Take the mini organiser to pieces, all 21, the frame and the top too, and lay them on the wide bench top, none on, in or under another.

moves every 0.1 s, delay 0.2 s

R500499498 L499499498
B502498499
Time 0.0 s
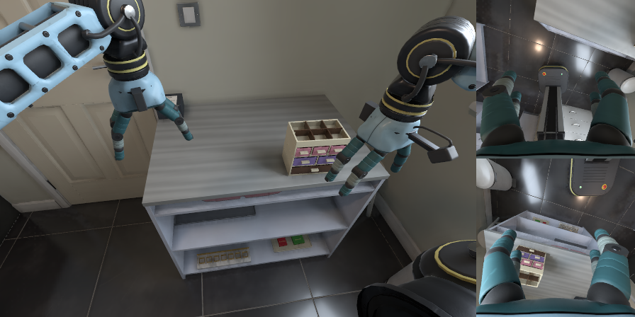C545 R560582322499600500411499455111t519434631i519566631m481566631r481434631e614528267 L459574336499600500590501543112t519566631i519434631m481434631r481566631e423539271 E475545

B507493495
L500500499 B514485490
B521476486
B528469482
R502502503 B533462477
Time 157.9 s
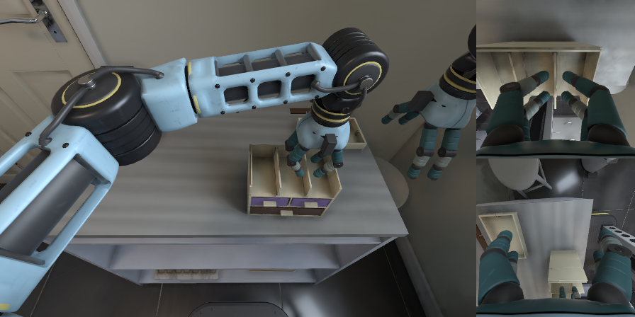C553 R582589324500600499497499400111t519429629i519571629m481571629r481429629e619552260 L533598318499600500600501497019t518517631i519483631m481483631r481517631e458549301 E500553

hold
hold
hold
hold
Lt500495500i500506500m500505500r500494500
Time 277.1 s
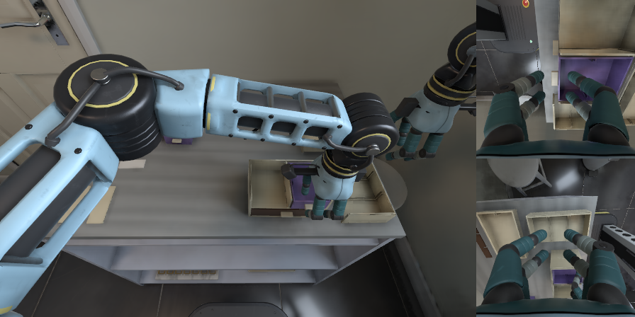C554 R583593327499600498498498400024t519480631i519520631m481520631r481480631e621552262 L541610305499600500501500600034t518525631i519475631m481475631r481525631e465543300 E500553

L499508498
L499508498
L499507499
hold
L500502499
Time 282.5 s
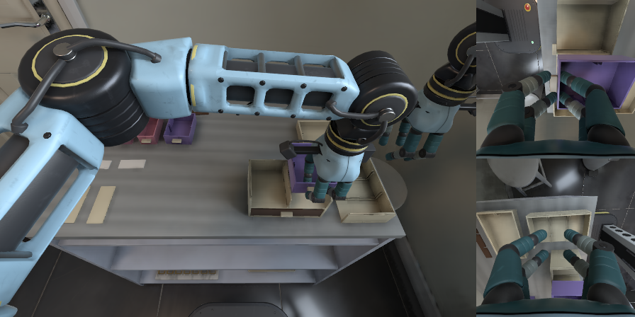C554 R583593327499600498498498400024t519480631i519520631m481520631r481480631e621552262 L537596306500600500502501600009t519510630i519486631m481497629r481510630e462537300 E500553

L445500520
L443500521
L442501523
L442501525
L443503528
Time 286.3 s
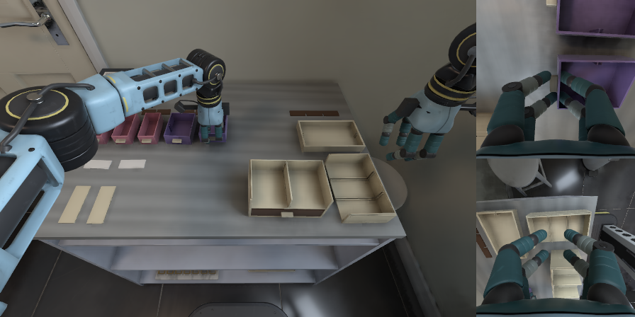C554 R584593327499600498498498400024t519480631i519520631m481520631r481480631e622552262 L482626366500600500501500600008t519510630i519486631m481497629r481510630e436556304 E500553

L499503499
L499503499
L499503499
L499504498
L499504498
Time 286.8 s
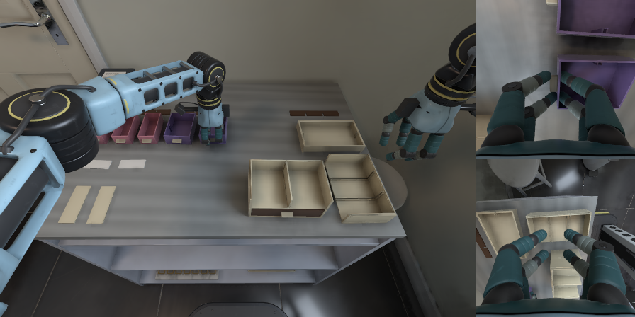C554 R584593327499600498498498400024t519480631i519520631m481520631r481480631e622552262 L482627366500600500501500600008t519510630i519486631m481497630r481510630e436557304 E500553

L499504499
L499504499
L499499499
hold
hold
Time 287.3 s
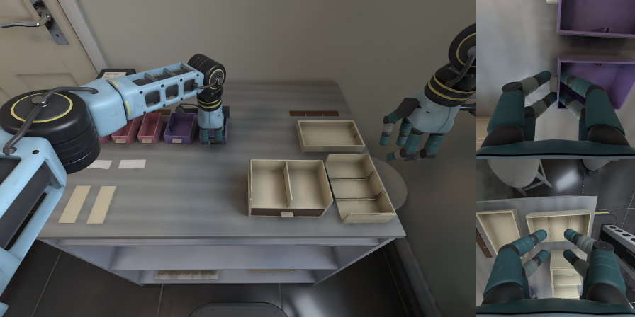C554 R584593327499600498498498400024t519480631i519520631m481520631r481480631e622552262 L482628366500600500501500600008t519510630i519486631m481497630r481510630e436557305 E500553

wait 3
Lt500491496i500515493m500508496r500491496
Lt500499500i500501500m500501500r500499500
Lt500502500i500498500m500498500r500502500
L499500499500499500500t500504500i500496500m500496500r500504500
Lt500509500i500491500m500485500r500509500
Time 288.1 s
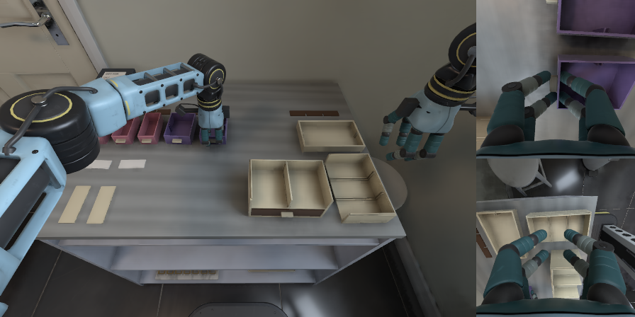C554 R584593327499600498498498400024t519480631i519520631m481520631r481480631e622552262 L482628366500600500501500600009t519511630i519485631m481496630r481511631e436557304 E500553

Lt500515500i500486499m500478500r500513500
L499499498500500500500t500511501i500492500m500482501r500511500
Lt500506500i500497500m500490500
hold
L499499499m500499500
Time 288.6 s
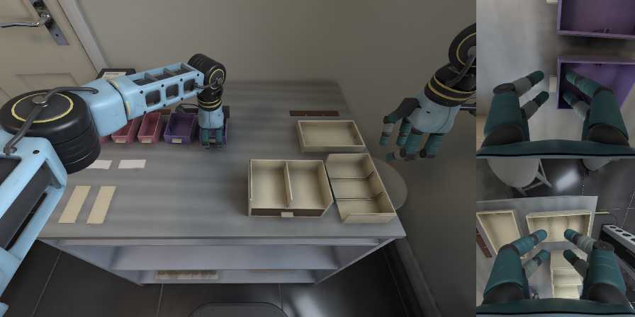C554 R584593327499600498498498400024t519480631i519520631m481520631r481480631e622552262 L482628366499600500500500600035t519524631i519474631m481478631r481522631e437557304 E500553

L499498499i500501500
L499494499
L500489499
L499482499
L499476499
L499473498
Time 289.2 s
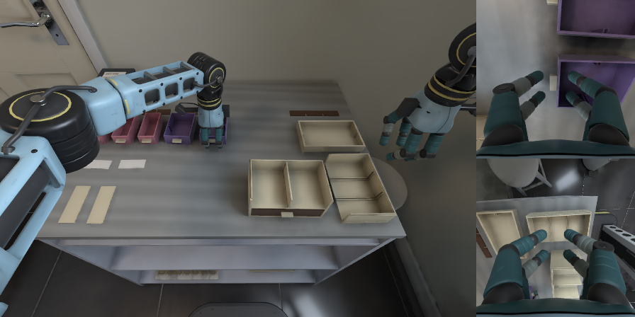C554 R584593327499600498498498400024t519480631i519520631m481520631r481480631e622552262 L482626366499600500500500600035t519525631i519475631m481475631r481525631e436556304 E500553

L499473499
L499478498
L499484499
hold
hold
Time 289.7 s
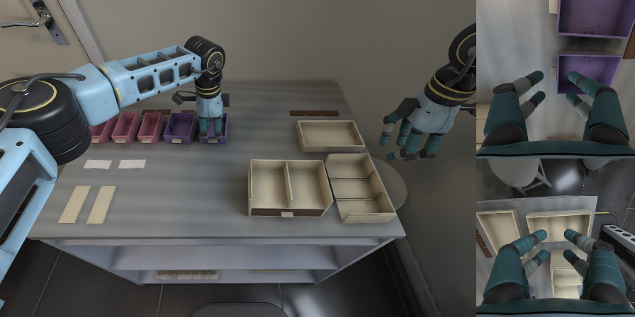C554 R584593327499600498498498400024t519480631i519520631m481520631r481480631e622552262 L482618366499600500500500600035t519525631i519475631m481475631r481525631e435552304 E500553

hold
hold
L501497497500502500500t500496500i500505500m500504500r500496500
L503496495500504500500
L507492491500507500500i500505500m500505500r500496500
L510489488500511500500t500496500i500505500m500504500r500496500
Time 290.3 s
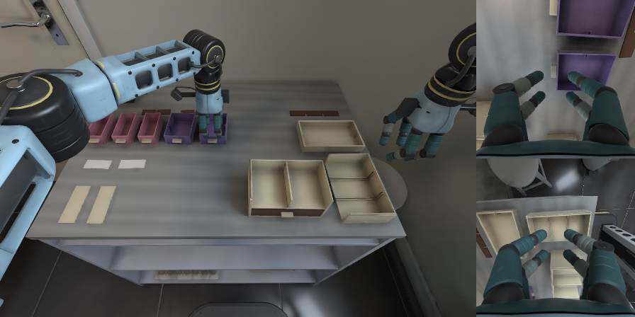C554 R584593327499600498498498400024t519480631i519520631m481520631r481480631e622552262 L482616366499600500500500600034t519525631i519475631m481476631r481525631e435551304 E500553

L515484484500515500500t500496500i500505500m500504500r500496500
L518481481500519500500m500504500r500496500
L521479478500522500500t500499500i500503499
L523477477500523500500t500495498i500510496m500510497r500491497
L525477476500524500500t500498500i500504499m500503499r500497499
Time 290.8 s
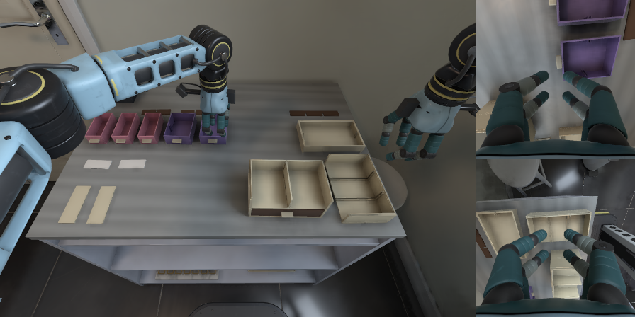C554 R584593327499600498498498400024t519480631i519520631m481520631r481480631e622552262 L487611362499600500515500599020t519518631i519483631m481482631r481519631e434549304 E500553

L526477475499524500500t500494498i500510496m500510496r500490496
L526478474499525500500t500501501i500499501m500500501r500500501
L526480473499524500500i500495502m500495502r500503502
L525483473500524499500t500503502m500493503r500506503
L524486474500524499500
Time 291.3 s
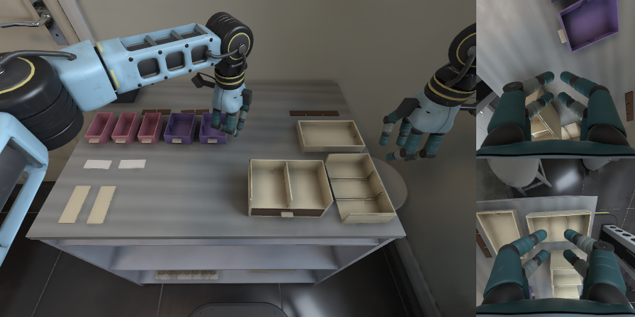C554 R584593327499600498498498400024t519480631i519520631m481520631r481480631e622552262 L497603353499600500545500589007t519514629i519491628m481490628r481511628e436544304 E500553

L523489475500524499500i500497501
L523492476500524500500m500499500
L522495476500524500500
L522496476500525500500
L522497475499525500500
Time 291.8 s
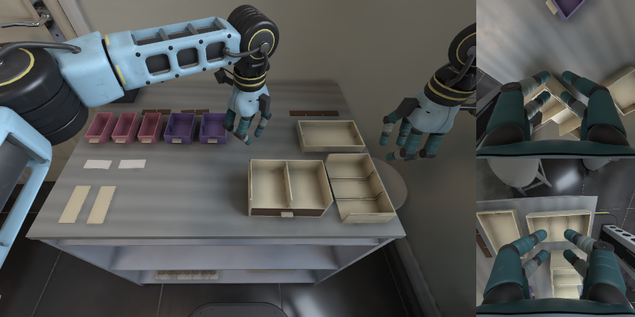C554 R584593327499600498498498400024t519480631i519520631m481520631r481480631e622552262 L507598343499600501571500570017t519517631i519484631m481484631r481516631e439542304 E500553

L523498474499524500500
L523499473500524500500
L524499473500524500500
L524499473500524500500
L523499473500524499500
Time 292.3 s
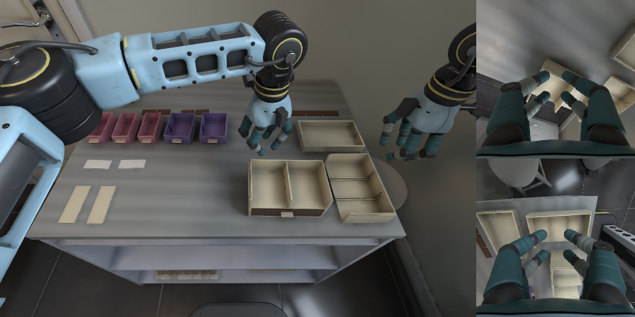C554 R584593327499600498498498400024t519480631i519520631m481520631r481480631e622552262 L516597333499600500590501543017t519517631i519484631m481483631r481516631e444542304 E500553

L520500476500523499500
L517500480500522499500
L512500485500519500500
L509501489500516500500
L508505489
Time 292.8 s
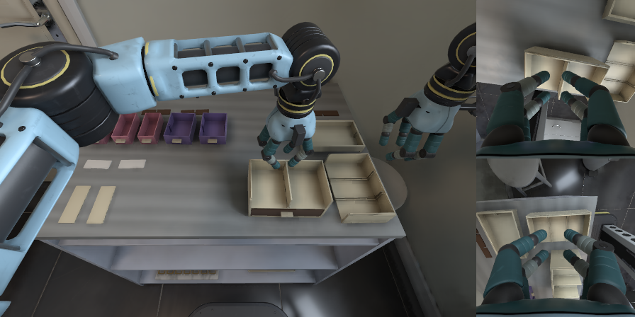C554 R584593327499600498498498400024t519480631i519520631m481520631r481480631e621552262 L525597324499600501599500513017t519517631i519484631m481483631r481516631e449542304 E500553

L509510489
L508515490
L505519493
L502519496
L500517497
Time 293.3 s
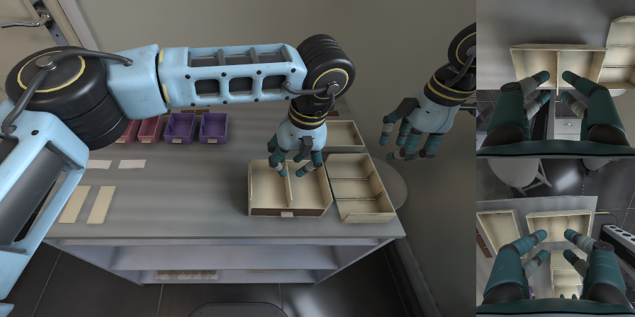C554 R584593327499600498498498400024t519480631i519520631m481520631r481480631e621552262 L529599319499600501600501499017t519517631i519484631m481483631r481516631e453543303 E500553

L499512498
hold
hold
hold
hold
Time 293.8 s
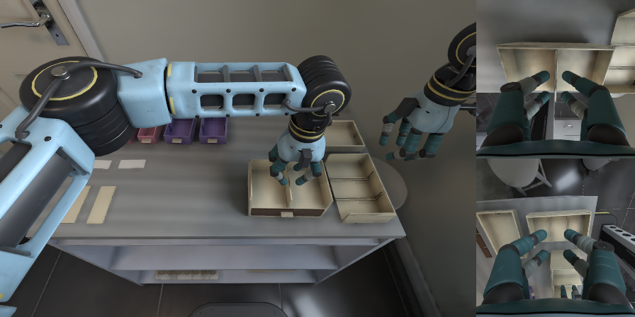C554 R584593327499600498498498400024t519480631i519520631m481520631r481480631e621552262 L529605318499600501600501499017t519517631i519484631m481483631r481516631e453546303 E500553

hold
L499502499
L499504499
L499506499
L499507499
L499507499
L499508499
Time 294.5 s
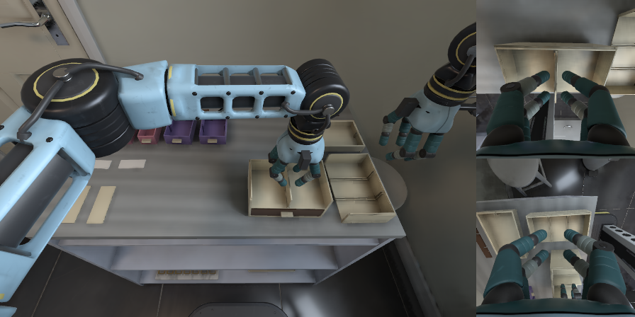C554 R584593327499600498498498400024t519480631i519520631m481520631r481480631e621552262 L529607319499600501600501499017t519517631i519484631m481483631r481516631e453547303 E500553

L499507499
L499508499
L499507499
L499508499
L499507499
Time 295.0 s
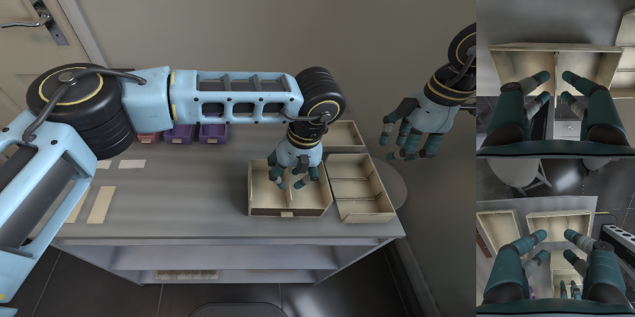C554 R584593327499600498498498400024t519480631i519520631m481520631r481480631e621552262 L529610319499600501600501499017t519517631i519484631m481483631r481516631e453548303 E500553

L499506499
L499504499
hold
hold
hold
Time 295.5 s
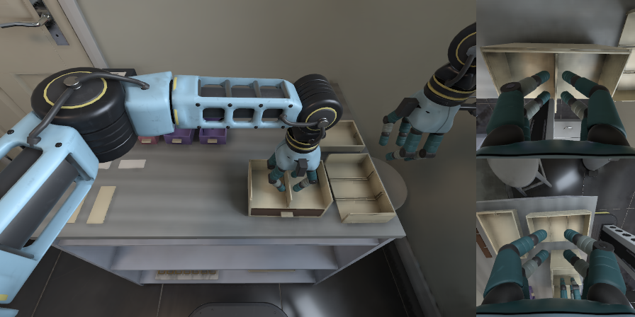C554 R584593327499600498498498400024t519480631i519520631m481520631r481480631e621552262 L529613319499600501600501499017t519517631i519484631m481483631r481516631e453549303 E500553

Lt500495500i500505500m500505500r500495500
hold
Lt500494500i500505500m500505500r500494500
Lt500494500i500505500m500505500r500494500
Lt500494500i500505500m500505500r500494500
Lt500494500i500505500m500505500r500494500
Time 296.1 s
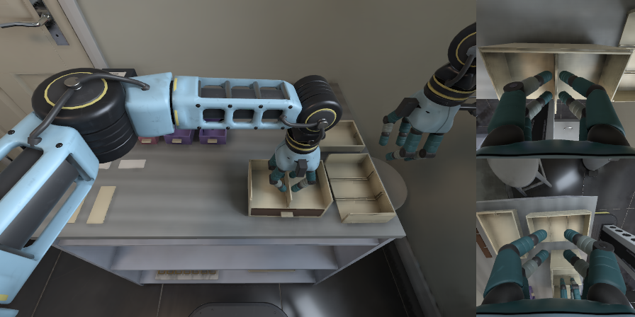C554 R584593327499600498498498400024t519480631i519520631m481520631r481480631e621552262 L529613319499600501600501499008t519512631i519488631m481488631r481512631e453549303 E500553

Lt500499500i500505500m500505500r500495500
Lt500497498i500504498m500504498r500496498
Lt500492495i500511494m500511494r500489494
Lt500487493i500517490m500517490r500482489
Lt500487494i500518490m500519490r500481489
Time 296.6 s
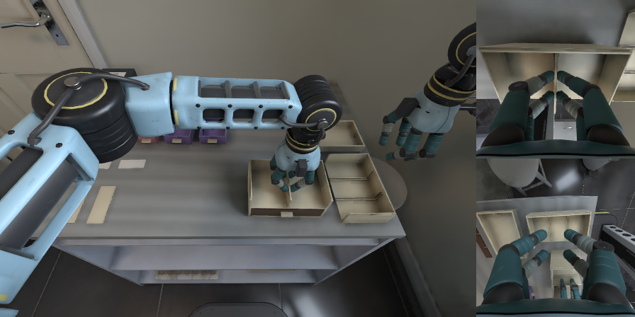C554 R583593327499600498498498400024t519480631i519520631m481520631r481480631e621552262 L529613319499600501600501499000t519508631i519492632m481492632r481507632e453549303 E500553

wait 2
L499498499
L499497499
L499494499
L499493498
L499492498
L499492499
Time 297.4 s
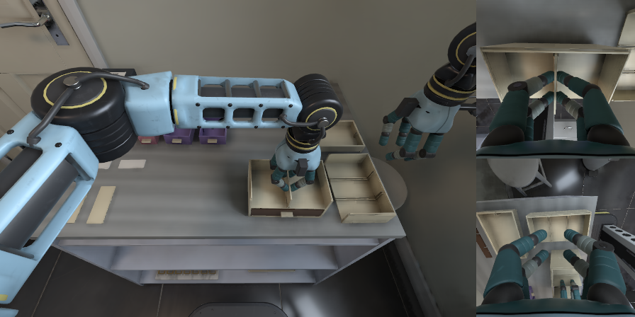C554 R583593327499600498498498400024t519480631i519520631m481520631r481480631e621552262 L529612319500600501600500499000t519506631i519493631m481493631r481506631e453549303 E500553

L499492499
L499492499
L499492499
L499492499
L499492499
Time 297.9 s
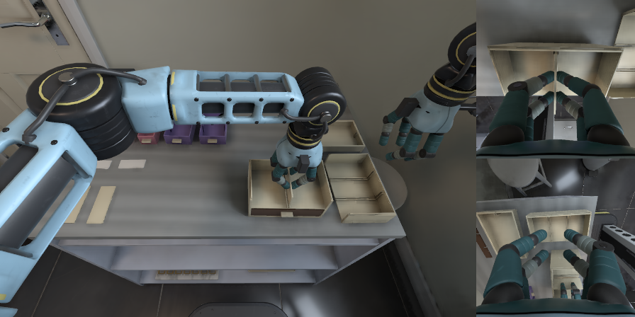C554 R584593327499600498498498400024t519480631i519520631m481520631r481480631e621552262 L530609319499600501600501499000t519506631i519493631m481493631r481506631e453548303 E500553

L499492499
L499492499
L499493499
L499493499
L499492499
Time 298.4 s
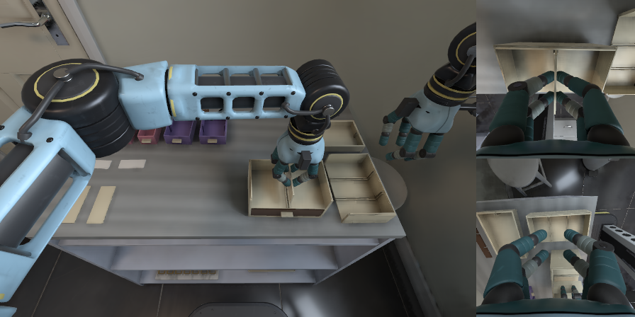C554 R584593327499600498498498400024t519480631i519520631m481520631r481480631e621552262 L530606319500600501600500499000t519506631i519493631m481493631r481506631e453546303 E500553

L498492499
L498492499
L499493499
L499495499
hold
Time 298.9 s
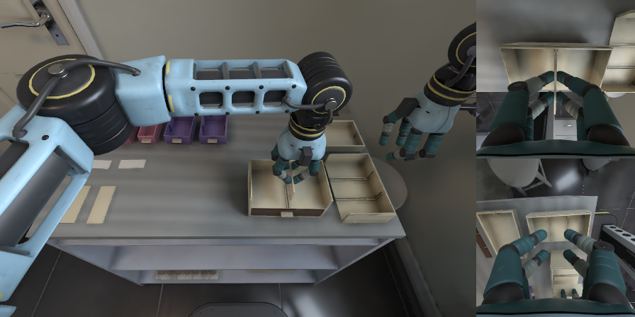C554 R584593327499600498498498400024t519480631i519520631m481520631r481480631e621552262 L529604319499600501600501499000t519506631i519493631m481493631r481506631e453545303 E500553

hold
hold
L499494499
L499488499
L497479499
L492475499
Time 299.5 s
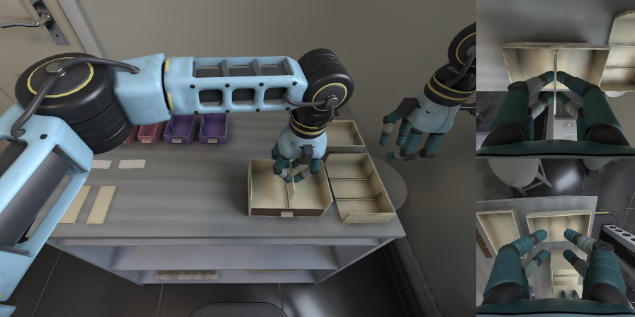C554 R584593327499600498498498400024t519480631i519520631m481520631r481480631e621552262 L529603319499600501600501499000t519506631i519493631m481493631r481506631e453544303 E500553

L481478499
L468486499
L453495499
L441500499
L433502499
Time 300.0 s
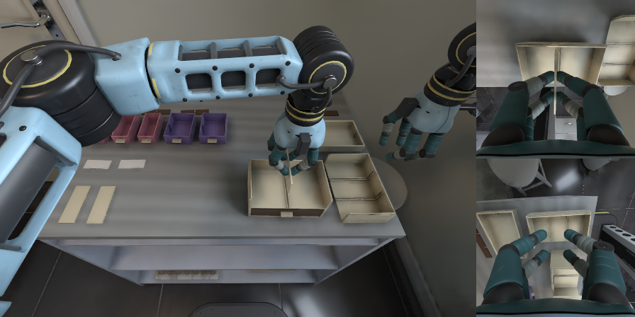C554 R583593327499600498498498400024t519480631i519520631m481520631r481480631e621552262 L524595319500600501600500499000t519506631i519493631m481493631r481506631e445541304 E500553

L430504499
L428506498
L429508497499500502500
L432510497499500506500
L436512496499500511500e462499485
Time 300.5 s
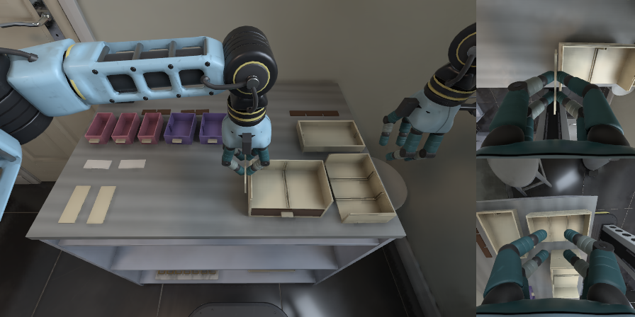C554 R584593327499600498498498400024t519480631i519520631m481520631r481480631e622552262 L502596319500600502600500499000t519506631i519493631m481493631r481506631e425542302 E500553

L441514496499500517500
L445515496499500521500
L446517495499500524500
L444518496500500525500
L442520496500499526500e494494496
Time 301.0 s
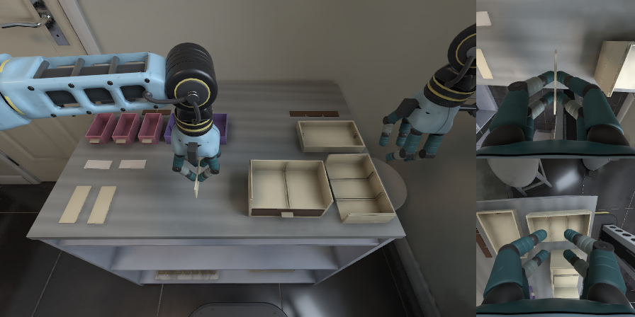C554 R584593327499600498498498400024t519480631i519520631m481520631r481480631e622552262 L475602318484599501599516499000t519506631i519493631m481493631r481506631e409542297 E500553

L440520496500499526500e496488495
L441520495500499526500e500482496
L442520495500500525500
L447518495500500524500e503492500
L454517495500500523500
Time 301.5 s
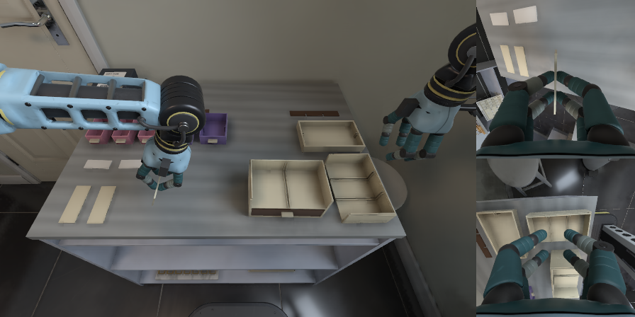C554 R584593327499600498498498400024t519480631i519520631m481520631r481480631e622553262 L455608317456590501590544500000t519506631i519493631m481493631r481506631e407539295 E500553

L465513496501500520500
L476510497501500516500
L481509498501500511500
L483510498
L483513498
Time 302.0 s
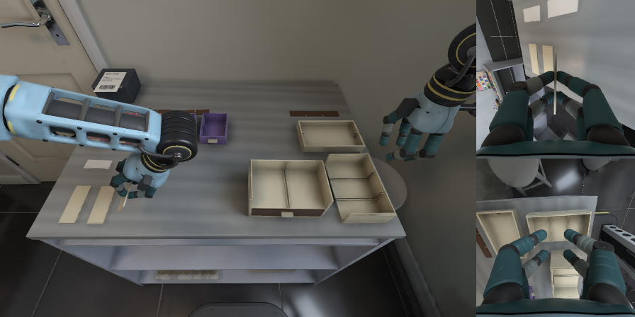C554 R584593327499600498498498400024t519480631i519520631m481520631r481480631e622552262 L438614315433574501574567500000t519506631i519493631m481493631r481506631e408538296 E500553

L484515498
L487518498500500500500
L490519499
L492520499
L493520499
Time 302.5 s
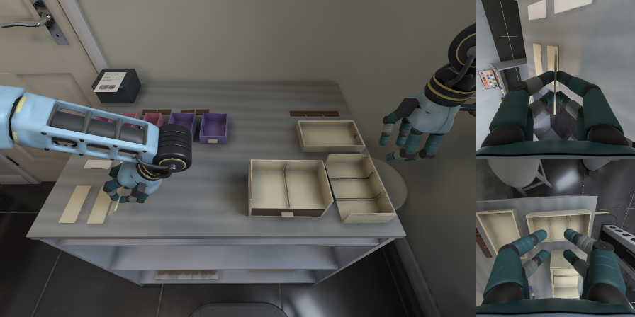C554 R584593327499600498498498400024t519480631i519520631m481520631r481480631e622552262 L431619315429570501570571501000t519506631i519493631m481493631r481506631e407540295 E500553

L494518499
L494516499e497512500
L496511499
hold
hold
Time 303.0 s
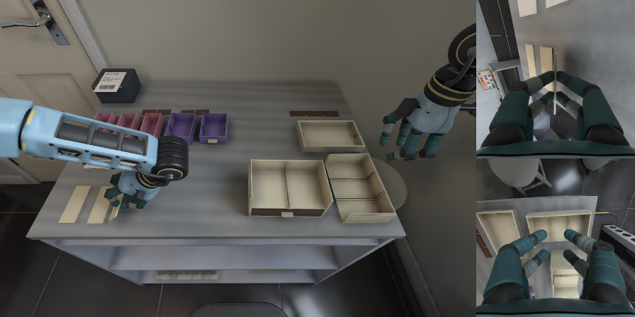C554 R584593327499600498498498400024t519480631i519520631m481520631r481480631e622552262 L429627315429570501570571500000t519506631i519493631m481493631r481506631e407544296 E500553

hold
hold
L501498499t500492497i500514493m500514493r500486493
L503496499t500497499i500505498m500505498r500495498
L505494499t500501500i500499500m500499500r500501500
L506493499t500503500i500497500m500497500r500503500
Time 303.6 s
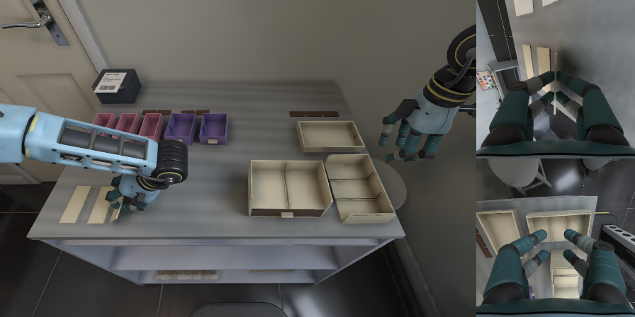C554 R584594327499600498498498400024t519480631i519520631m481520631r481480631e622553262 L428629315429570501570571500000t519506631i519493631m481492631r481506631e406546296 E500553

L506493499t500505500i500495500m500495500r500505500
L506493499t500509500i500491500m500491500r500509500
L506492499i500493500m500493500
L506492499t500505500i500496500m500496500
L510489499t500501500r500502500
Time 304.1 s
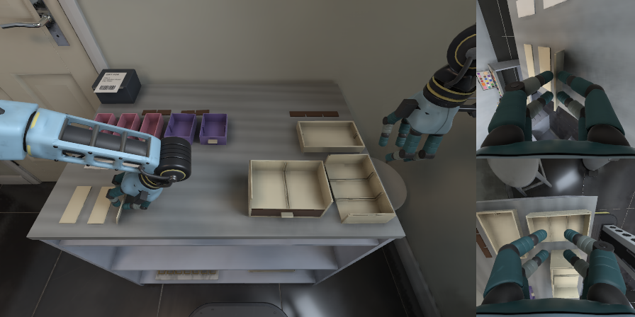C554 R584594327499600498498498400024t519480631i519520631m481520631r481480631e622553262 L431626315429570501570571500008t519512631i519488631m481487631r481511631e407545296 E500553

L513486499
L515485499
L513486499
L509491499
hold
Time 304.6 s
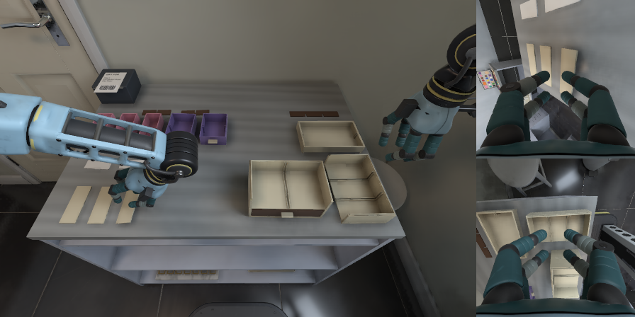C554 R584594327499600498498498400024t519480631i519520631m481520631r481480631e622553262 L435622315429570501570571500017t519516631i519484631m481483631r481517631e409544297 E500553

hold
hold
hold
L500499499500499498500
L502498499501498496500
L504496500502496493500
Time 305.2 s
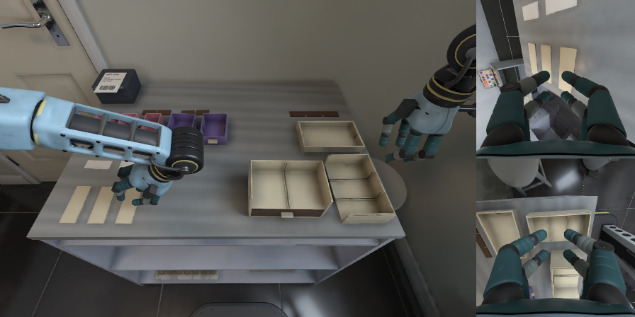C554 R584594327499600498498498400024t519480631i519520631m481520631r481480631e622553262 L437620315429570501570571500017t519516631i519484631m481483631r481517631e411543298 E500553

L506494500503494491500
L508492501503491487500
L510490501504489484500
L511488501504488481500
L512488501505487480500
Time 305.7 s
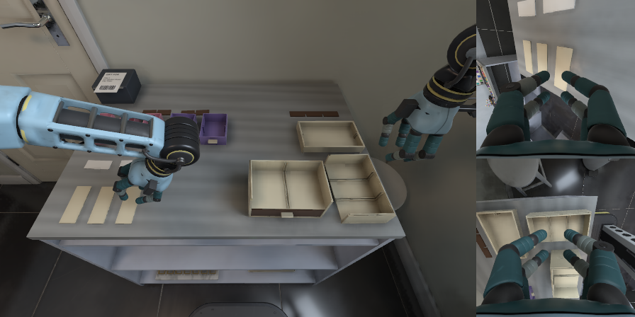C554 R584594327499600498498498400024t519480631i519520631m481520631r481480631e622553262 L440618315437578498577563507016t519516631i519484631m481483631r481517631e408542296 E500553

L512488501504487480500
L513488501505486480500
L513488501504486480500
L514487501505486479500
L515488501505487479500
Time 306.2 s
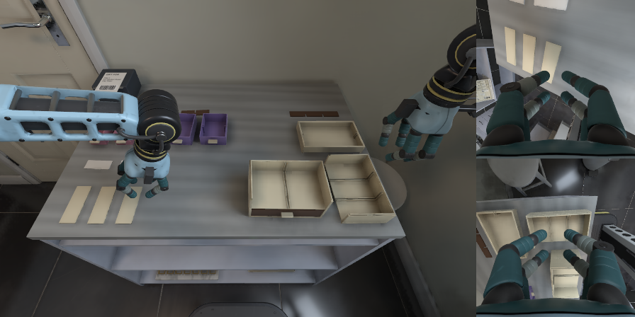C554 R584594327499600498498498400024t519480631i519520631m481520631r481480631e622553262 L446614316460591494588540525016t519516631i519484631m481483631r481517631e400541291 E500553

L516488501505487479500
L516490501505487480500
L517492501504486480500
L517493501504486480500
L517494501504486480500
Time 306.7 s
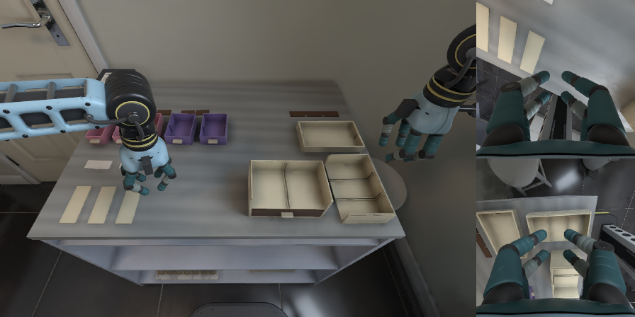C554 R584594327499600498498498400024t519480631i519520631m481520631r481480631e622553262 L453610317487599496589514543016t519516631i519484631m481483631r481517631e392542285 E500553

L517495501502485481500
L518495501498483483500
L518497501494482485500
L518498502492481486500
L518499502492481487500
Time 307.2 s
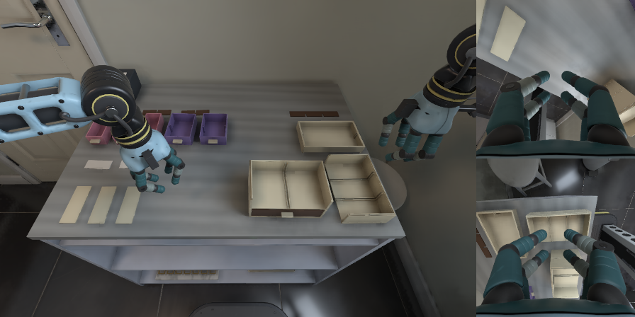C554 R584593327499600498498498400024t519480631i519520631m481520631r481480631e622553262 L461607318514599497578491562016t519516631i519484631m481483631r481517631e387545279 E500553

L519501501491481487500
L519501501491481487500e501504501
L521502501491481487500
L522502502492481487500
L522503502492480487500
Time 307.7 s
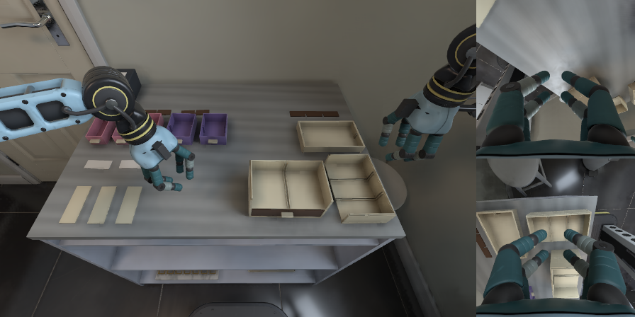C554 R584593327499600498498498400024t519480631i519520631m481520631r481480631e622553262 L468607319530595492560488579016t519516631i519484631m481483631r481517631e387547280 E500553

L523503501492480487500
L523503501491481487500
L523502501491481487500
L523503501491481487500
L523503501491481487500
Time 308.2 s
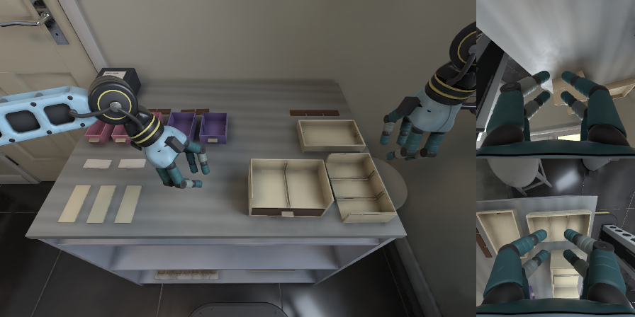C553 R580594327499600498498498400024t519480631i519520631m481520631r481480631e619554262 L474608319548587492535490593016t519516631i519484631m481483631r481517631e384549279 E500553

L522503500492481487500
L520503500493483488500
L517503500494486490500
L513502500495489493500
L509501500497492495500
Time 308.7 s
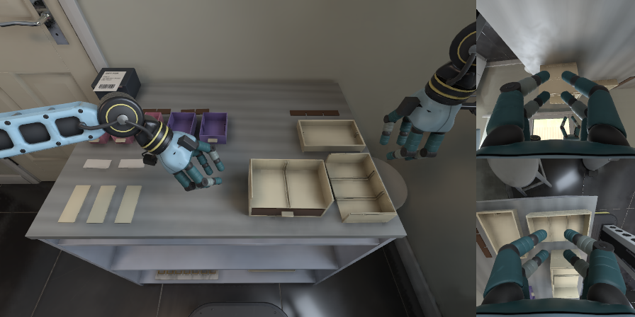C553 R580594327499600498498498400024t519480631i519520631m481520631r481480631e619554262 L483609320563578496510497599016t519516631i519484631m481483631r481517631e385553280 E500553

L505500499498495497500
hold
hold
hold
L502501499500500498500t500506500i500494500m500494500r500506500
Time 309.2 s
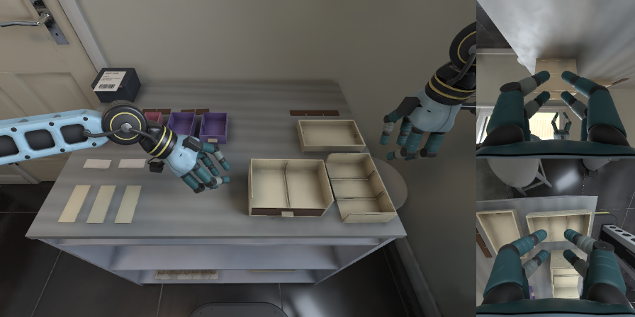C553 R580594327499600498498498400024t519480631i519520631m481520631r481480631e619554262 L486610321567574498501501600016t519516631i519484631m481483631r481517631e385554280 E500553

L505503500500500496500t500518500i500482500m500482500r500518500
L508506500500500494500t500529500i500471500m500471500r500529500
L510507499500500492500t500536500i500463500m500463500r500537500
L511508499500500491500t500536498i500460497m500460497r500540497
L511508499500500491500t500538490i500458489m500459489r500542489
L512509499501500492500t500538483i500460483m500460483r500540482
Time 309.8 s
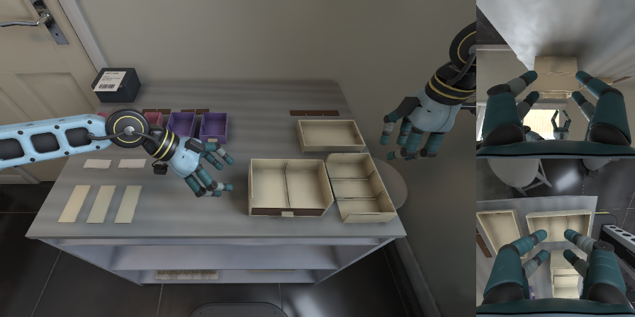C553 R580594327499600498498498400024t519480631i519520631m481520631r481480631e619554262 L489611321571570498501501600067t519543632i519460632m481459632r481540632e385557280 E500553

L512509499501500493500i500470483m500470483r500530483
L513510498t500516489
L514510498t500506494
L514510498r500503497
L514510498
